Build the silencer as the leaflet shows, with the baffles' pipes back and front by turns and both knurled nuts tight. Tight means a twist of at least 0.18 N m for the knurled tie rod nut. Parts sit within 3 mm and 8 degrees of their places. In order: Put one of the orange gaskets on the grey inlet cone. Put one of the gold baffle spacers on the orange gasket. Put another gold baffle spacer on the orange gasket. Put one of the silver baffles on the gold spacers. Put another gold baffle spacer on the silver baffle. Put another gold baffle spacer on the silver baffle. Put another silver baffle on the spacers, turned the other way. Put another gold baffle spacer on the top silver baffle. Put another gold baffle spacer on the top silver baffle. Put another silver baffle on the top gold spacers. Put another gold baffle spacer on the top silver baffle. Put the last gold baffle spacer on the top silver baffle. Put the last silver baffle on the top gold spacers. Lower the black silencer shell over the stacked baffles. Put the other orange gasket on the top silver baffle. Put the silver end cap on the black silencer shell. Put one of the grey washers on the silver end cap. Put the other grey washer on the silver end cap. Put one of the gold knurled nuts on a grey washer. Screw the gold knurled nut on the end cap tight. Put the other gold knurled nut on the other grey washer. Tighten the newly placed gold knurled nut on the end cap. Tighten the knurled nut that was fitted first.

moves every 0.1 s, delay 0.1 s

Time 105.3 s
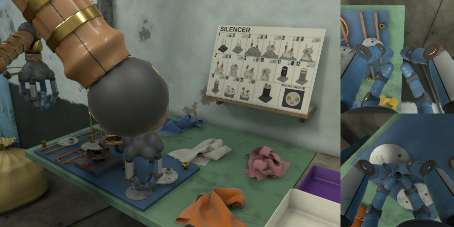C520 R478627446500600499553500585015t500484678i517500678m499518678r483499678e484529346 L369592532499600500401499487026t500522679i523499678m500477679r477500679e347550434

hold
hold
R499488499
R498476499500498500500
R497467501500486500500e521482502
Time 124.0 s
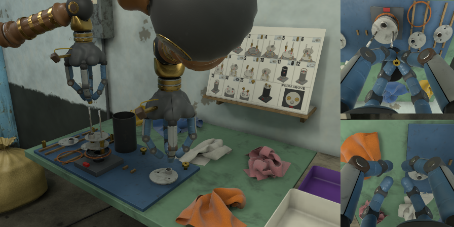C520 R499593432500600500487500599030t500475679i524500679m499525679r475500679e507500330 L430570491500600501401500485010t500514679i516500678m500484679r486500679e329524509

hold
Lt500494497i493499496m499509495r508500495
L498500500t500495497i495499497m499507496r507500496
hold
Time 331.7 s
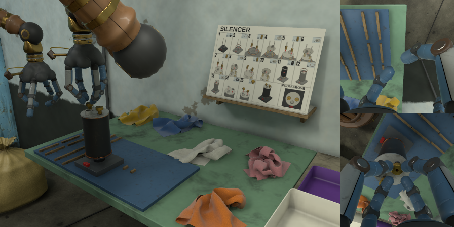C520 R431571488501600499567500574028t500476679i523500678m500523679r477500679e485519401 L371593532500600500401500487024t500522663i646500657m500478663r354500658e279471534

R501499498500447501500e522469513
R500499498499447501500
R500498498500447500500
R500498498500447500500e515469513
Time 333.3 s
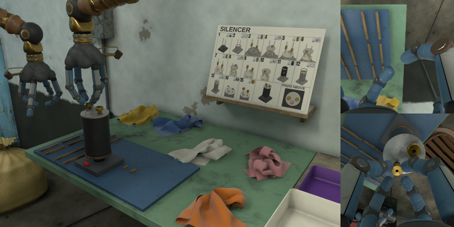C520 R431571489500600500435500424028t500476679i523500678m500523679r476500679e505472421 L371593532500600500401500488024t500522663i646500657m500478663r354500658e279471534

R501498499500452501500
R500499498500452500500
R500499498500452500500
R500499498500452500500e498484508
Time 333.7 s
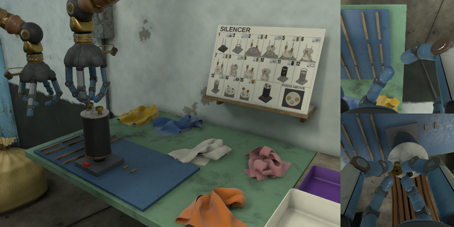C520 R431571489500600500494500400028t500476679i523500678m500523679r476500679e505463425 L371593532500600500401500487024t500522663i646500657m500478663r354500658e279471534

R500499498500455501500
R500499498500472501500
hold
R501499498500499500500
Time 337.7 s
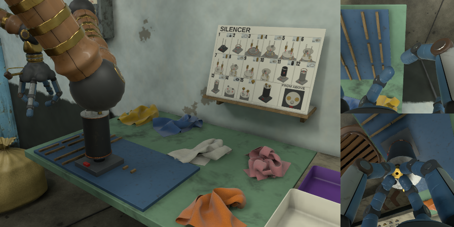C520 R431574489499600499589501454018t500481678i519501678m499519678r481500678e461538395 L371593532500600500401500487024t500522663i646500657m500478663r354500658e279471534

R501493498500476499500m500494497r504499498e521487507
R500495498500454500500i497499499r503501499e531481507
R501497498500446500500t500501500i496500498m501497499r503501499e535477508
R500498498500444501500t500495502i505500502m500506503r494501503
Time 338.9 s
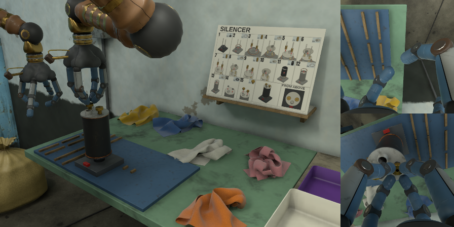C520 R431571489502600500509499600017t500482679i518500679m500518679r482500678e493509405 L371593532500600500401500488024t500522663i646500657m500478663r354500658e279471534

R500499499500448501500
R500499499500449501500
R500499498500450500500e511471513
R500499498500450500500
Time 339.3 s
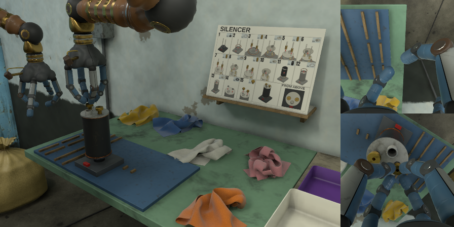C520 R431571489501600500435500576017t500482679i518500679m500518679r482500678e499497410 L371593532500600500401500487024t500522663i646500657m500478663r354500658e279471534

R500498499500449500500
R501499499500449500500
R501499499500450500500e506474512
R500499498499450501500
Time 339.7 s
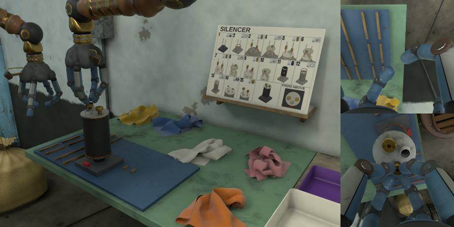C520 R431571489501600501400501509017t500482679i518500679m500518679r482500678e503485415 L371593532500600500401500488024t500522663i646500657m500478663r354500658e279471534

R500498498499450501500
R500499498500451500500e502478510
R500499498501451500500
R500499499500451500500
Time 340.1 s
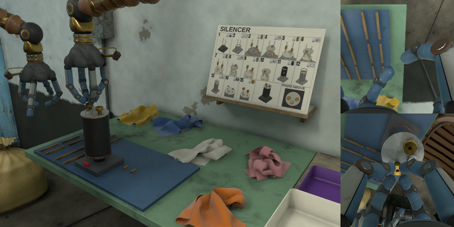C520 R431571489500600500416500446017t500482679i518500679m500518679r482500678e505475420 L371593532500600500401500487024t500522663i646500657m500478663r354500658e279471534

R501499498500452500500e500480510
R501499499500452501500
R500500499500452501500
R500499499500452500500e497483510
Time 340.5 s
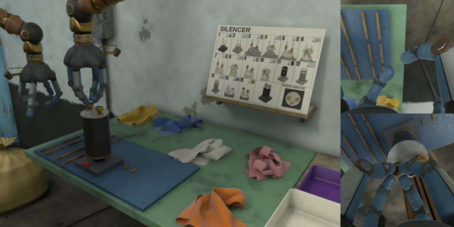C520 R431571489500600500483500401017t500482679i518500679m500518679r482500679e505466424 L371593532500600500401500488024t500522663i646500657m500478663r354500658e279471534

R500499498500452500500
R499499498500454500500
R500499498500470500500e498491505
hold
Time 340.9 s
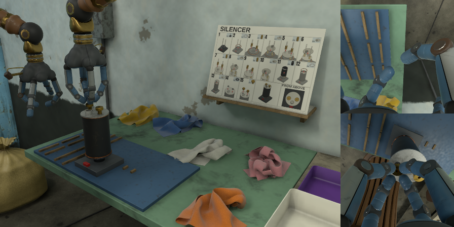C520 R431571489500600500546500411017t500482679i518500679m500518679r482500679e504459428 L371593532500600500401500487024t500522663i646500657m500478663r354500658e279471534

hold
hold
R501506498500500500500
R501511497500503500500
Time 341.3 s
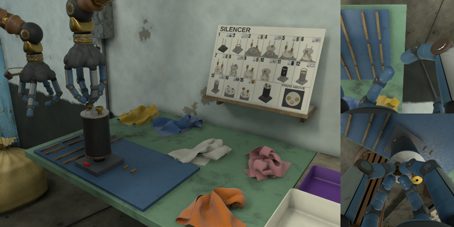C520 R431571489500600500561500420017t500482679i518500679m500518679r482500679e504457428 L371593532500600500401500488024t500522663i646500657m500478663r354500658e279471534

R500508498500520500500
R500504498501539500500e501516494
R500504498501548500500t500499501r499500501e501520492
R500504498500549500500e500522492
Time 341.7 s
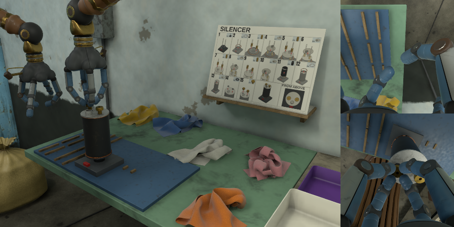C520 R431573489500600500535500406017t500482678i519500679m501518679r482500678e504462426 L370593532500600500401500488024t500522663i646500657m500478663r354500658e279471534

R500504498500549500500r498499501e499523492
R500504498500549500500e500521491
R500504498500549500500i500501500r498499501
R500504498500550500500
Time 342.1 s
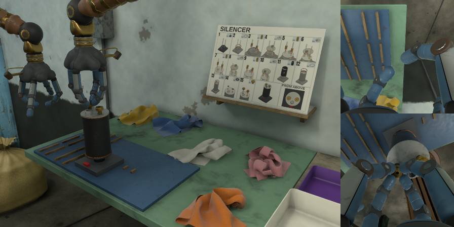C520 R431573489499600500472500404017t500482679i519500679m501519679r482500678e505470422 L371593532500600500401500488024t500522663i646500657m500478663r354500658e279471534

R500504498500551500500t500498500m498501500
R500504498500552500500t500498501e495525491
R500504498500552500500m498501501
R500504498500551500500r498499502
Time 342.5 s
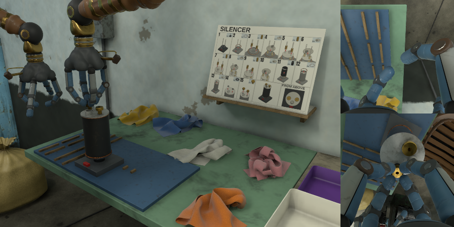C520 R431573489500600501409500458018t500481679i519500679m500519678r481500678e504480417 L371593532500600500401500487024t500522663i646500657m500478663r354500658e279471534

R500504498500551500500i500501501
R500504498500551499500e491527491
R500504498500552499500e490526492
R500504499500552500500t500501499e488528490
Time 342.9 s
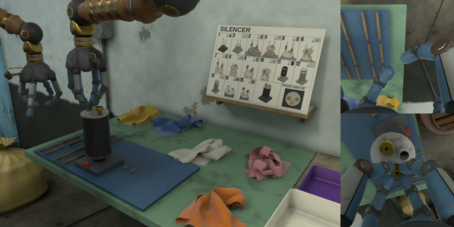C520 R431574488500600501406500533020t500480680i519500679m500519679r480500680e501491412 L371593532500600500401500488024t500522663i646500657m500478663r354500658e279471534

R501504499500553500500r501500499e486530488
R501504498500553500500t500502499e484530489
R500504498500554499500m499500500r502500498
R500503499500554499500t500502499
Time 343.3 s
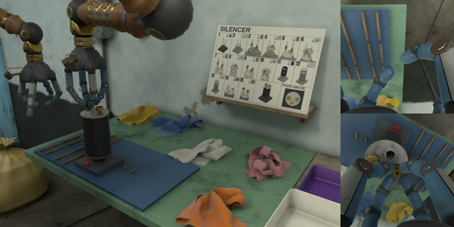C520 R431574488500600500457500590020t500480679i519500679m500519679r479500680e496503407 L371593532500600500401500487024t500522663i646500657m500478663r354500658e279471534

R501503499500555499500t500502499r503500499e477531489
R501503498500556500500
R500503498500557500500t500503499m500499500r504500499e474531489
R500503498500557499500
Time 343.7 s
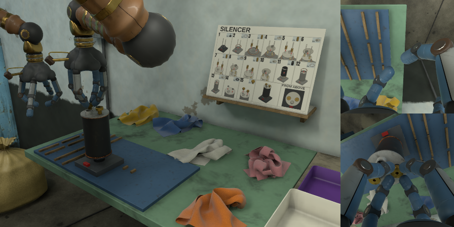C520 R431574488500600500537501593020t500480679i519500679m500519679r479500680e487517401 L371593532500600500401500487024t500522663i646500657m500478663r354500658e279471534

R500503498500557499500i500502499r504500498e469528492
R500503498500556499500r504500498
R500503498500556499500t500503499r505500498e466524493
R500503498500557499500r505500498
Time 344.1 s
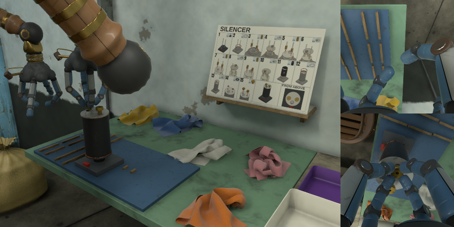C520 R431574489499600499594501534020t500480679i519500679m500520679r480500680e474530397 L371593532500600500401500487024t500522663i646500657m500478663r354500658e279471534

R501503498500557499500i499501500m499498500e467519495
R501502498500551499500t500503498r505500497
R501497498500531499500m499497499e490505501
R501493497500506499500t500504498i498501500e509495505
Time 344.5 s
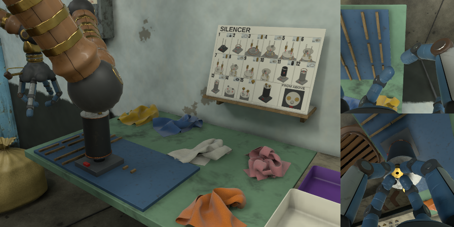C520 R431574489499600500589501454020t500481679i520500679m500520680r480500680e460538394 L370593532500600500401500487024t500522663i646500657m500478663r354500658e280471534

R501494498500476499500e523487507
R501496499500454500500t500499501i499499500m500500499r499500501e531480508
R501497499500445500500i500499500m501501500r497500502e534477508
R500498498500444501500t500497501
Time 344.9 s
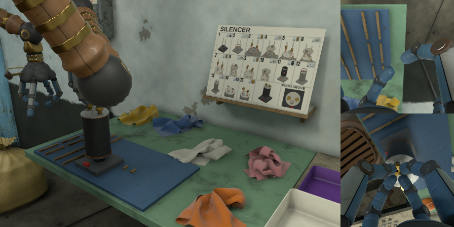C520 R431572488500600499595500470014t500484677i518501679m499517679r485500677e468534396 L371593532500600500401500488024t500522663i646500657m500478663r354500658e280471534

R499499498500444501500e533473510
R500498499500444501500
R501498499500444501500e530469512
R500499499500445501500
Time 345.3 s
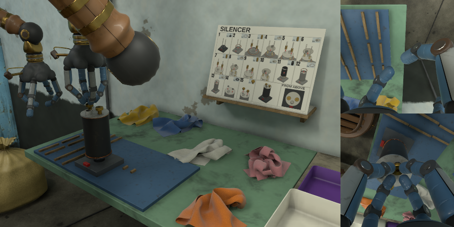C520 R431572488501600500580499560018t500481679i518500679m500518679r482500679e482523400 L371593532500600500401500487024t500522663i646500657m500478663r354500658e279471534

R500499499500446500500e524469514
R500499499499447500500
R500499499499447501500
R500499499500447501500e518469512
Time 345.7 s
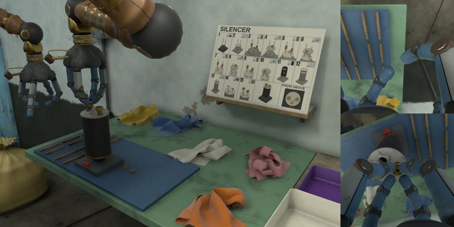C520 R431572488502600500509500600018t500481679i518500679m500518679r482500679e492509405 L371593532500600500401500488024t500522663i646500657m500478663r354500658e279471534

R500499499500447501500
R501498498500447501500
R500499498500448501500e511472513
R500499498500449500500
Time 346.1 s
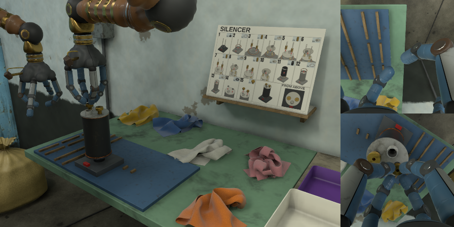C520 R431572488501600501434500575018t500481679i518500679m500518679r482500679e499497410 L371593532500600500401500487024t500522663i646500657m500478663r354500658e279471534

R500499498500450500500
R500498499500450500500
R501498499500449500500e505473513
R501499498500449500500
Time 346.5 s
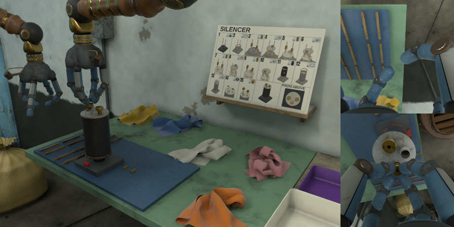C520 R431571489501600501400501508018t500481679i518500679m500518679r482500679e503485415 L371593532500600500401500487024t500522663i646500657m500478663r354500658e279471534

R501499498500450500500
R500499498500450500500
R500499498500450501500e501477511
R500499498500450501500
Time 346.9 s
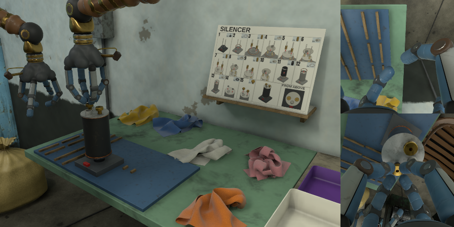C520 R431571489500600501417501444018t500481679i518500679m500518679r482500679e505475419 L371593532500600500401500487024t500522663i646500657m500478663r354500658e279471534

R500499498500451500500
R500499498500452500500
R500499498500452500500e498481510
R501499499500452500500
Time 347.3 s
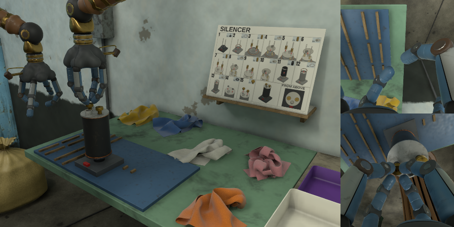C520 R431571488500600500487500401018t500481679i518500679m500518679r482500679e505466424 L371593532500600500401500487024t500522663i646500657m500478663r354500658e279471534

R501499499500452500500
R500500498500457500500e497486508
R500499498500474500500
hold
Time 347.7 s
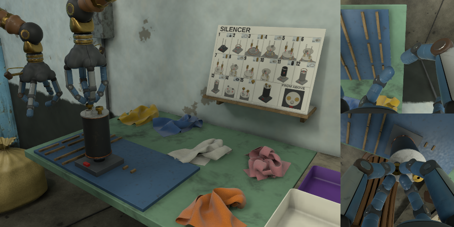C520 R431572489500600500555500416018t500481679i518500679m500518679r482500679e504458428 L371593532500600500401500488024t500522663i646500657m500478663r354500658e279471534

hold
R501501498
R500507498
R499511498500503500500
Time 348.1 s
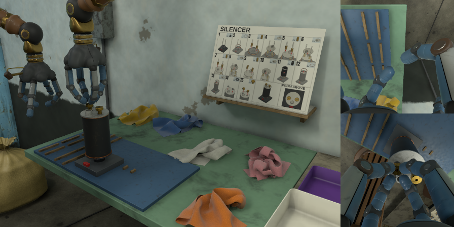C520 R431572488500600500561500421018t500481679i518500679m500518679r482500679e504457428 L371593532500600500401500487024t500522663i646500657m500478663r354500658e279471534

R500508499500520500500
R500505498500539500500
R500505498500548500500r499499500e501519493
R501504498500549500500t500499501
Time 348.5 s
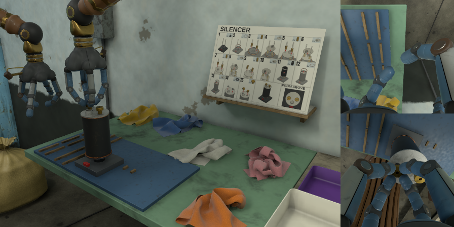C520 R431574489500600500543500410017t500482678i518500678m500519679r482501679e504462426 L371593532500600500401500488024t500522663i646500657m500478663r354500658e279471534

R501504498500549500500m499500500
R501504498500551500500i501499500
R501504498500552500500t500499501i501499501r499498501
R500504498500551500500e497524491
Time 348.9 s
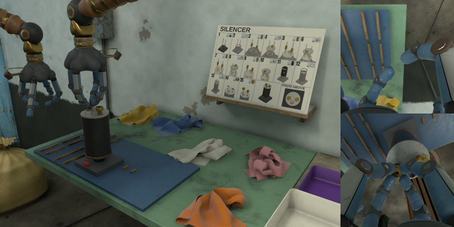C520 R431574489499600500462500407017t500482678i518500678m500519679r481501678e505470422 L371593532500600500401500488024t500522663i646500657m500478663r354500658e279471534

R500504498500551500500e496523492
R500505498500551499500i501499501r500499500e495526491
R500505498500552499500e494528490
R500505498500552500500r501499500e493528489
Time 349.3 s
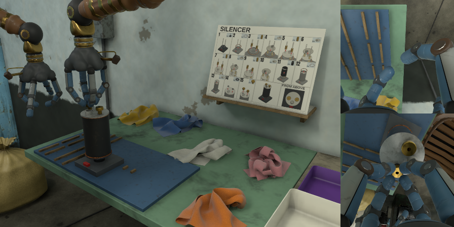C520 R431574488500600501408500460018t500482679i518500679m500519679r480500679e504480417 L371593532500600500401500488024t500522663i646500657m500478663r354500658e279471534

R500505499500551500500t500498501e492528489
R500505499500551500500m500500501e491529489
R500505498500552500500i501499501r501499500e489530488
R500505498500552500500t500499501e487531488
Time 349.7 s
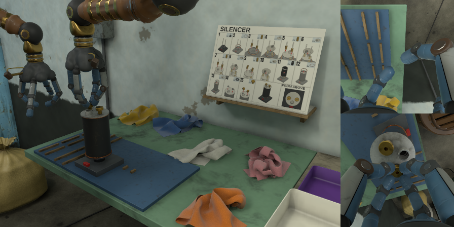C520 R431574489500600500406500535018t500481679i519500679m500519679r481500679e501491413 L371593532500600500401500488024t500522663i646500657m500478663r354500658e279471534

R500505498500553500500m499500500e486531488
R500505498500553500500e484532488
R500505498500554499500i501500501r502500499e481532488
R500505498500554499500e479531488
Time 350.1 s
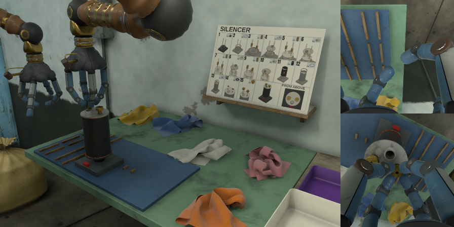C520 R431574489500600500459500591019t500480679i519499679m500519679r481499679e496504407 L371593532500600500401500488024t500522663i646500657m500478663r354500658e279471534

R500505498500555499500e477532487
R500505498500556500500t500501500e475533488
R500505498501557500500e473532488
R500504498500557499500i501500500e470530489
